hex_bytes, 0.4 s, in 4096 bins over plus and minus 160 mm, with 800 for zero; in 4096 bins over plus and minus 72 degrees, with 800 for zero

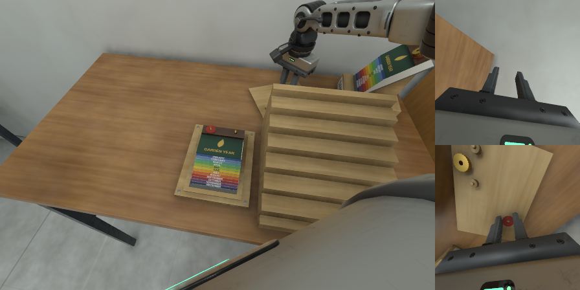R 227 428 535, 0 100 0, -67 0 74, 23. L -461 253 306, -24 23 94, -5 -97 22, 36. Base. Head -23 55. Camera 448, 0 82 57, 100 0 0

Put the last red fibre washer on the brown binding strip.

8097F3747800800800FFF800800800800800800AB5800800800800800
